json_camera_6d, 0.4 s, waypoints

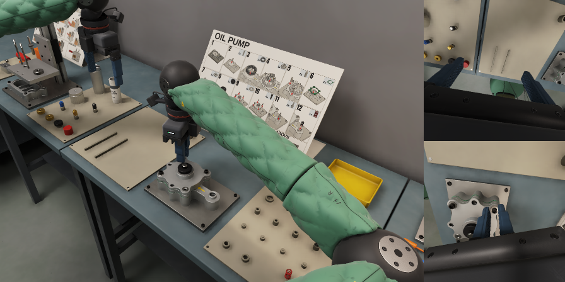R -74 35 832, -2 79 61, 34 -56 75, 15. L -293 -184 891, -3 79 61, 77 41 -49, 110. Base. Camera 1388, 3 -79 -61
{"right": {"position": [-0.074, 0.035, 0.832], "rotation": [-0.939, -0.226, 0.259, 0.343, -0.563, 0.752], "gripper": 0.015}, "left": {"position": [-0.293, -0.184, 0.891], "rotation": [0.639, -0.450, 0.623, 0.768, 0.409, -0.492], "gripper": 0.110}, "base": [0.000, 0.000, 0.000]}

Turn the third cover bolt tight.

{"right": {"position": [-0.075, 0.035, 0.833], "rotation": [-0.939, -0.225, 0.259, 0.343, -0.562, 0.753], "gripper": 0.007}, "left": {"position": [-0.293, -0.184, 0.891], "rotation": [0.639, -0.450, 0.623, 0.768, 0.409, -0.493], "gripper": 0.110}, "base": [0.000, 0.000, 0.000]}
